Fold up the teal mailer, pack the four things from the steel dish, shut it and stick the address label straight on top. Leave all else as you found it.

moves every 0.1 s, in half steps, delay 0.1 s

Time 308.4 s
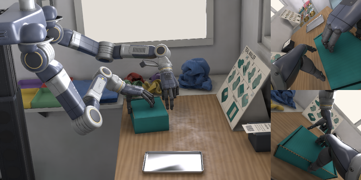C520 R491681693527596503595472512092t511487622i521594625m504594625r487589621l472593608e439659612 L520680699500600500484500599096t516512623i524398626m507394625r490460566l479461559e449631756

hold
R480472494 L501456508
R467444489 L505420516500498500500
R466434493 L503440512
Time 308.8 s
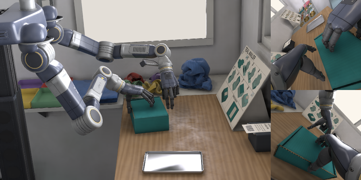C520 R491680692527596503595472512092t511487622i521594625m504594625r487589621l472593608e439659612 L520679699500600500484500599096t515512623i523396625m507394625r490460566l479461559e450630757

R472440498e525486514 L498480502
R484464499
R494488499
hold
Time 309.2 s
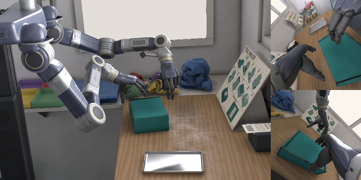C520 R484667691528596504595472512092t511487622i521594625m504594625r487589621l472593608e442657614 L521669701500600500483500598096t515512623i523396625m507394625r490460566l479461559e450627758

hold
hold
hold
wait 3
R509470485500502496500t504515502i500491500m500492500r501491500l500488501 L465492531499498492500t500489501i500508500m500509500e464516543
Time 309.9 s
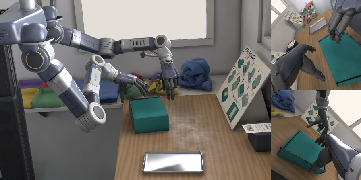C520 R484667691527596503595472512092t511487622i521594625m504594625r487589621l472593608e442657614 L521669701500600500483500598096t515512623i523396625m507394625r490460566l479461559e450627758

R525444468501502492500t504519502i500487500m500488500r501487500l500484501 L432484562498496482500t500486501i500512500m500512500e421538579
R542458454501502488500t503516501i500488500m500488500r501488500l500486501 L417480573496496480500t500486501i500512500m500512500e399548579
R556484439499504486500t501513500i500488500m500488500r500495500l500495500 L415480573496496480500i500511500m500512500e394546563
R565494427499504484500t500513500i500495500m500490500r500496500l501498500 L417482571496494480500i500513500m500512500e389546548
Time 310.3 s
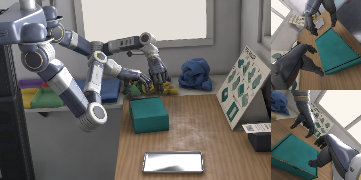C520 R490659685533594503594467510063t515504624i521582625m504583625r488577621l472577609e444655610 L511666712511599498481504598078t515499626i523408625m507405625r490460566l479461559e436634771

R567496426501504484500t500513500i500495500m500495500 L418484569498494480500t500498498i500512500m500512500e385544532
R565496427502504482500t500503500i500497500l500499500 L416486569498496480500t500491499i500512500m500512500e384544516
R562498431502504482500t501515498i500488498m500495499 L415486571498496482500t500489500i500511500m500512500e383542502
R562500431501504484500t500504500i500498500m500498500 L417486571498496482500t500488500i500505500m500507500e387538488
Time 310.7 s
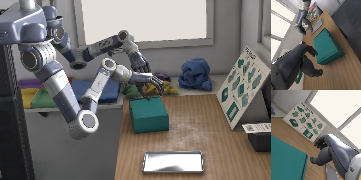C520 R507658668546589502589454507042t515517624i521574625m504574625r488573621l472575609e437657598 L491662730530595496477511597052t515490624i523425625m507422625r490460566l479461559e410644779

R566500430501504484500t501514498i500494499m500495499 L424484564498496482500t500489500i500504500m500505500e400532477
R567500428502504482500t500497501i500504501m500501500 L454490538499498488500t500498500
R567500428502504482500e481494468 L485496511t501486497i500510498m499510497r500499498l500500499
R569500428501504484500e489492471 Lt500496500i501500500m500502500r499500500l500501500
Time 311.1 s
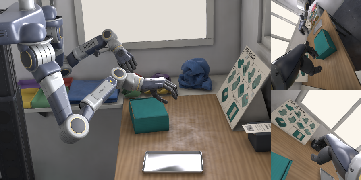C520 R522658652556583502582444504030t516525624i521570625m504571625r488573621l472575609e430656589 L479660741541591496476515596036t515480624i523430625m507429625r490460566l479461559e389651775

R567498428501504484500e492492477 L498500500500500502500t501487498i500505499m500506499r500500499l500500499
R564496429502504482500e491494483 Lt499503501i500495501m500496501r500500501l500500501
R562498429502504482500e495494490 L496498500m500497501
R562498429502504482500e501496494
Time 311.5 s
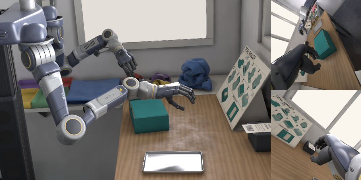C520 R538658636566575500575434501036t515521624i521572625m504572625r488573621l472575609e428654584 L479660741540592496476515596025t515472623i524433625m506433625r490460565l479461559e389651775

R565498427502506482500e506498501 Li500499500
R564500429501506484500
R560498437499504484500
R535498463
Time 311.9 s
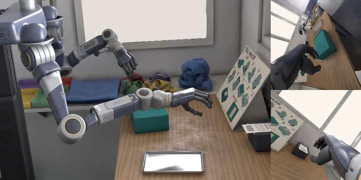C520 R552658622574567498567426498036t515521624i521572625m504572625r488573621l472575609e429654583 L479660741540592496476515596031t515476624i523430625m506430625r490460566l479461560e389651775

hold
R498496500
hold
hold
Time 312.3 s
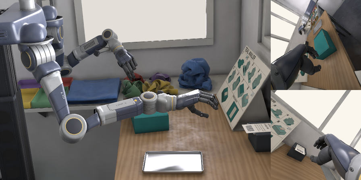C520 R557657617577564498564423498036t515521624i521572625m504572625r488573621l472575609e430654585 L479660741540592496476515596031t515476624i523430625m506430625r490460566l479461560e389651775

hold
hold
L500500500
hold
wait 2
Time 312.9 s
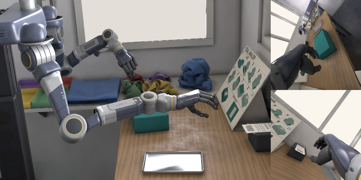C520 R557657618577564498564423498036t515521624i521572625m504572625r488573621l472575609e430654585 L480660741540592496476515596031t515476624i523430625m506430625r490460566l479461560e389651775

B504499501
B514497503
L500500500 B527495506
B537493508
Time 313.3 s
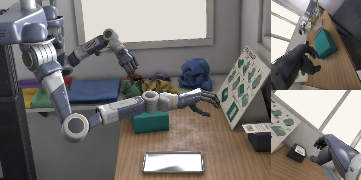C520 R560656618577564498564423499036t515521624i521572625m504572625r488573621l472575609e433654585 L482660741540592496476515596031t515476624i523430625m506430625r490460566l479461560e391651775

B538493508
B532494507
B519496504
hold
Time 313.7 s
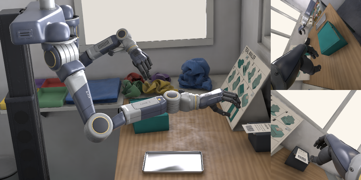C520 R579659621576565500565424500036t515521624i521572625m504572625r488573621l472575609e451654585 L499661742539592497473515595031t515476624i523430625m506430625r490460566l479461560e405651774

hold
hold
hold
hold
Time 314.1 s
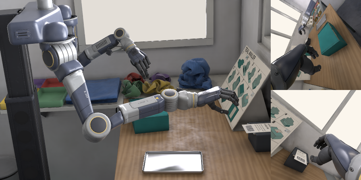C520 R576656621577564500564423500036t515521624i521572625m504572625r488573621l472575609e452654584 L496659742540592497473515595031t515476624i523430625m506430625r490460566l479461560e405651773

hold
hold
hold
hold
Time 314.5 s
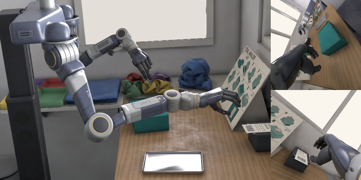C520 R578657621577564500564423500036t515521624i521572625m504572625r488573621l472575609e452654584 L497660742540592497473515595031t515476624i523430625m506430625r490460566l479461560e406651774

hold
Re505494495
Re511482479
Re516470470
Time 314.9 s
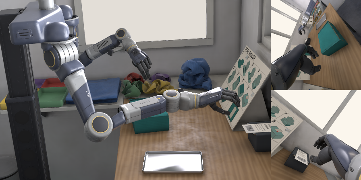C520 R578657621577564500564423500036t515521624i521572625m504572625r488573621l472575609e452654584 L497660742540592497473515595031t515476624i523430625m506430625r490460566l479461560e406651773

Re518464466
Re520462468
Re519468474
hold
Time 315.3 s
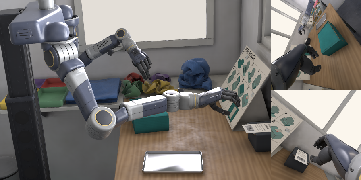C520 R578657621577564500564423500036t515521624i521572625m504572625r488573621l472575609e456646577 L497660742540592497473515595031t515476624i523430625m506430625r490460566l479461560e406651773

hold
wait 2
Rt500497501i500505501m500502501
Rt500487502i501515502m500510502r500491497l501495499
Rt500476501i502524501m501521502r501474480l504480492
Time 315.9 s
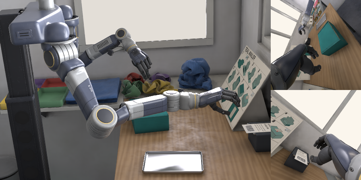C520 R578657621577564500564423500037t515521625i521573626m504573625r488573621l472575609e457645575 L497660742540592497473515595031t515476624i523430625m506430625r490460566l479461560e406651774

Rt500472498i502523499m502528500r502468459l507465472
Rt500480497i502518497m502524499r502479455l505471456
Rm502514498r501494467l502487462
Rt500496499m501505499
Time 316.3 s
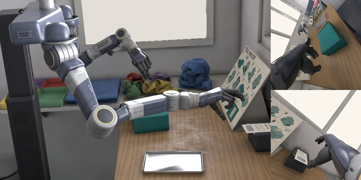C520 R578657621577564500564423500094t515492624i523601626m506601627r490540582l479539581e457645575 L497660742540592497473515595031t515476624i523430625m506430625r490460566l479461560e406651774

Rl500501494
R500502500t500507501i500496501m500497500l501500498
R508532501t500512501i500488501m500488500
R516566502t500512501e502528538
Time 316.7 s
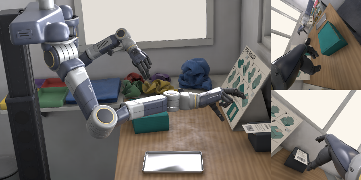C520 R578658621577564500564423500096t515490624i524604625m506606626r490540567l479539560e457645575 L497660742540592497473515595031t515476624i523430625m506430625r490460566l479461560e406651774

R520580504t500512500i500493499m500489500e507526543
R522576505t500512500i500492499m500488500e515516540
R526558503t500512500i500490500m500488500
R530540500t500513500i500489500m500488500
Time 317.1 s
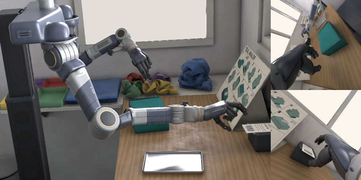C520 R583674622577564500564423500069t515506624i524590626m506590626r490540566l479539560e458650584 L497660742540592497473515595031t515476624i523430625m506430625r490460566l479461560e406651773

R530522500t500511500i500488500m500488500
R528508499t500499500i500497500m500497500
R526500499t501508499i499495500m500495499r500500498l500500499
R522500501t500501500i500497500m500497500r500500499
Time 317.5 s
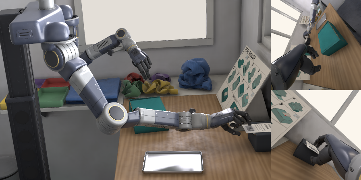C520 R589680622577564500564423500043t515519625i524577626m506577626r490540566l479539560e466647588 L497660742540592497473515595031t515476624i523430625m506430625r490460566l479461560e406651773

R514498500t500503500i500495500m500496500
Rt500512498i500492499m500493499
Rt500501500i500498500m500499500r500500501
hold
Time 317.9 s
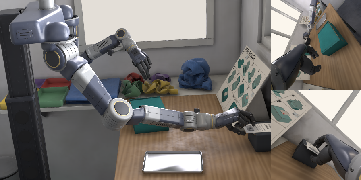C520 R593680622577564500564423500037t515521624i524573626m506573625r490540565l479539559e469645590 L497660742540592497473515595031t515476624i523430625m506430625r490460566l479461560e406651773

hold
hold
Rt500504500i500494500m500495500
hold
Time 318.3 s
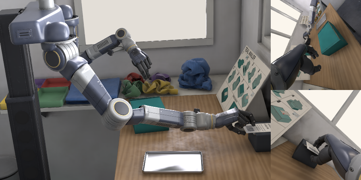C520 R593680622577564500564423500035t515522624i524572626m506572625r490540566l479539559e469645590 L497660742540592497473515595031t515476624i523430625m506430625r490460566l479461560e406651773

Rt500504500i500494500m500495500
Rt500504500i500494500m500495500
Rt500504500i500494500m500495500
Rt500504500i500494500m500495500
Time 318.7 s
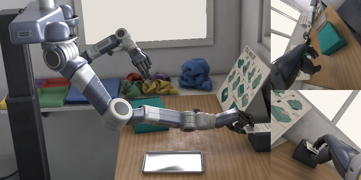C520 R593680622577564500564423500022t515527624i524563626m506565625r490540566l479539559e469645590 L497660742540592497473515595031t515476624i523430625m506430625r490460566l479461560e406651773

Rt500504500i500494500m500495500
Rt500504500i500494500m500495500
Rt500505500i500493500m500495500
Rt499505500i500493500m500495500
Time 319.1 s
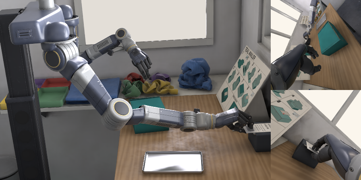C520 R593680622577564500564423500010t516532624i524556626m506559626r490540566l479539559e469645590 L497660742540592497473515595031t515476624i523430625m506430625r490460566l479461560e406651773

Rt499505500i500499499m500494500
Rt500500499m500494500
Rt500504499i499494498m500498499
Rt501510497i498491498m499496497r500501498l500501499
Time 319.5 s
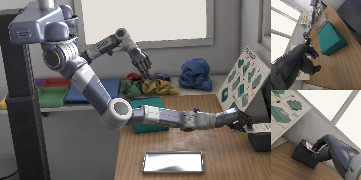C520 R593679622577564500564423500006t515533625i524554626m507555627r490540566l479539559e469645590 L497660742540592497473515595031t515476624i523430625m506430625r490460566l479461560e406651773

Rr500500497l500501498
Rr500500497l501500497
Ri498492497r500500497l501500498
R498502500t501509497i498491497r500500497l500500498
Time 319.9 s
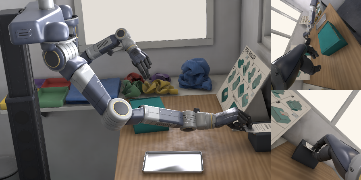C520 R593679622577564500564423500002t515536624i524553626m506554625r490540563l479539557e469645590 L497660742540592497473515595031t515476624i523430625m506430625r490460566l479461560e406651773

R498496500t501510497r500500497l500500498
R496486502500498502500t501510496i497490496m500496498r500500497l500501498
R492476501
R486462502t501510497i497489496m500496499r500501498l501501498
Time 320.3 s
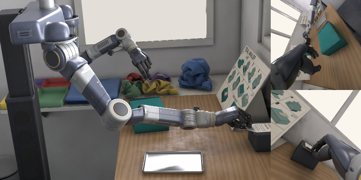C520 R593677622577564500564423501000t515539623i524551626m506552624r490540560l479540554e468645589 L497660742540592497473515595031t515476624i523430625m506430625r490460566l479461560e406651773

R480448500i498492497r500501498l500501498
R476436499e483498474
R472422501500500498500t501511496m500496498r500501498l500501498e488486462
R464424516500498498500e490482463
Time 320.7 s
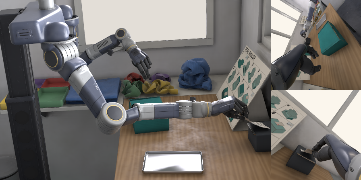C520 R589665622577564500564423500000t514538624i523547625m506552625r490541558l478541552e464646585 L497660742540592497473515595031t515476624i523430625m506430625r490460566l479461560e406651773

R453448543500494498500e488494480
R446472568500492496500t502512496i499496498r499502499e488510501
R446490582500492496500e490520515
R446500586500492496500e491524523
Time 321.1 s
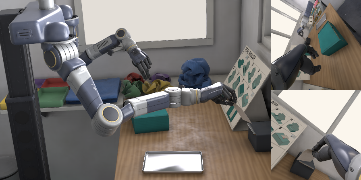C520 R580655631578563503563422502000t514538624i523547624m506552625r490542556l478542551e461645580 L497660742540592497473515595031t515476624i523430625m506430625r490460566l479461560e406651773

R444502584500490496500e489524525
R444500582501490494500e491522525
R446500582503490494500e495520528
R446500582502490496500e498518530
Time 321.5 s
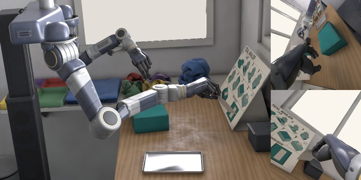C520 R567655653580559510559420507000t514538624i523547624m506552625r490543556l478542551e459650585 L497660742540592497473515595031t515476624i523430625m506430625r490460566l479461560e406651773

R446500584500492496500e502516532
R446500584500492496500e506514535
R446500584501490494500e506512535
R446498582501490494500e506510535
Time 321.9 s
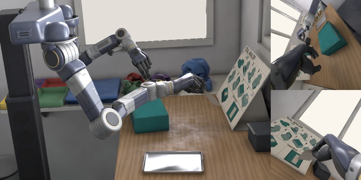C520 R555656672581557516556418510000t514538624i523547624m506552625r490543556l478542551e459654592 L497660742540592497473515595031t515476624i523430625m506430625r490460566l479461560e406651773

R446500582500490496500e507510539
R446502580500490496500e511508540
R446502580502490496500e513504542
R448502580503490494500e515500546
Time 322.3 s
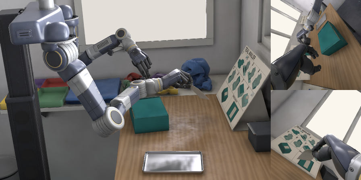C520 R545656688581554521553416514000t514538624i523547624m506552625r490543556l478542551e460656600 L497660742540592497473515595031t515476624i523430625m506430625r490460566l479461560e406651774

R448500578501492494500e516498548
R446500578500492496500e516498550
R446500580500490496500e516496552
R454500563500492496500
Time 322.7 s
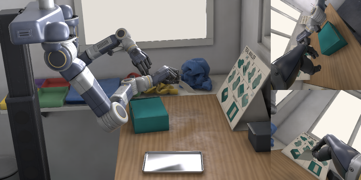C520 R532656709581551528548414517000t514538624i523547624m506552625r490543556l478542551e463656611 L497660742540592497473515595031t515476624i523430625m506430625r490460566l479461560e406651773

R476498529
hold
hold
hold
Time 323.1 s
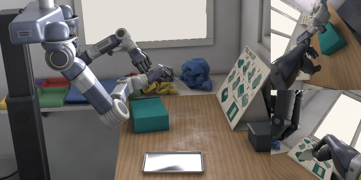C520 R528656716581550530547413518000t514538624i523547624m506552625r490543556l478542551e465656617 L497660742540592497473515595031t515476624i523430625m506430625r490460566l479461560e406651774

hold
B497500498
B488502490
R496498498t503513496m500497499 B474504479
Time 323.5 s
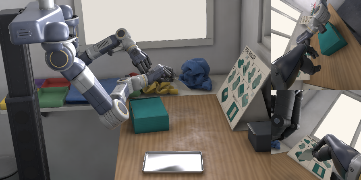C520 R528656715581550530547413518000t514538624i523547624m506552625r490543556l478542551e464656617 L497660742540592497474515595031t515476624i523430625m506430625r490460566l479461560e406651773

B460506468
B450508460
B445509456
B444509455
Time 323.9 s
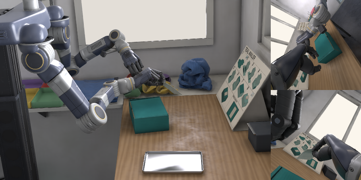C520 R512656702584550521548413512000t514539624i523547624m507553625r490543556l478542551e443656611 L484660731539592492484515598031t515476624i523430625m506430625r490460566l479461560e398651773

B447509457
B453508462
B464506470
B477503480
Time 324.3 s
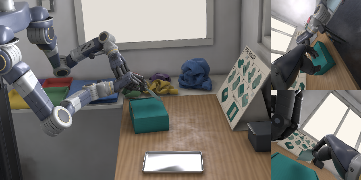C520 R493656689586550510549413506000t514539624i523547624m507553625r490543556l478542551e411656608 L469660722538592488496515599031t515476624i523430625m506430625r490460566l479461560e389651773

B490501492
hold
hold
hold
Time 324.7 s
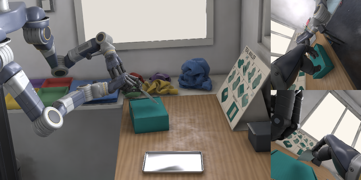C520 R490656686586550508550413505000t514539624i523547624m507553625r490543556l478542551e403656607 L466660720538592487499515599031t515476624i523430625m506430625r490460566l479461560e386651774

hold
hold
hold
hold
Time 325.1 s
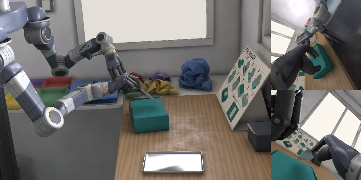C520 R489656687586550508550413505000t514539624i523547624m507553625r490543556l478542551e403656607 L466660720538592487499515599031t515476624i523430625m506430625r490460566l479461560e386651774

R500500498
hold
R498502498
R502520500
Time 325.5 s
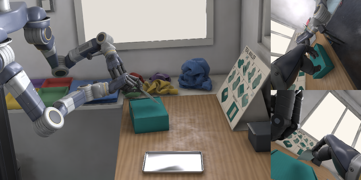C520 R490656686586550508550413505000t514539624i523547624m507553625r490543556l478542551e403656607 L466660720537592487499515599031t515476624i523430625m506430625r490460566l479461560e386651774

R506540499t504513495i499497499m499496497
R502544498502498500500
R494538499
R489532495
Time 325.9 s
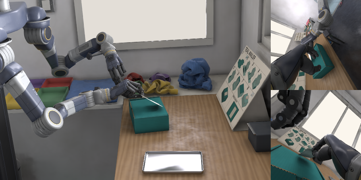C520 R491665687586550509550413505000t515540623i524548625m506553625r490543556l478542551e402657608 L466660720537592487499515599031t515476624i523430625m506430625r490460566l479461560e386651774

R489530495t503511496i498494498m500496499
R489526495
R487522496
R487518496
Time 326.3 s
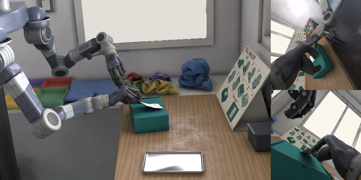C520 R489671686586550509550413505000t515540623i524549625m506553625r490543556l478542551e400658608 L466660720538592487499515599031t515476624i523430625m506430625r490460566l479461560e386651774

R490518497
hold
R496502499
hold
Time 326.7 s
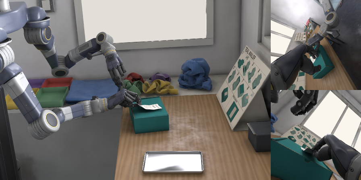C520 R487674686586550509550413505000t515540623i524549625m506553625r490543556l478542551e399659608 L466660720538592487499515599031t515476624i523430625m506430625r490460566l479461560e386651774

hold
hold
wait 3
R499498496
hold
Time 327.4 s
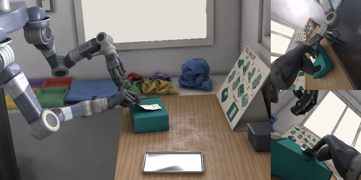C520 R487674686586550509550413505000t515540623i524549625m506553625r490543556l478542551e399659608 L466660720538592487499515599031t515476624i523430625m506430625r490460566l479461560e386651774

R498498498
hold
R498498502500506500500
R499498508500514500500i497493497
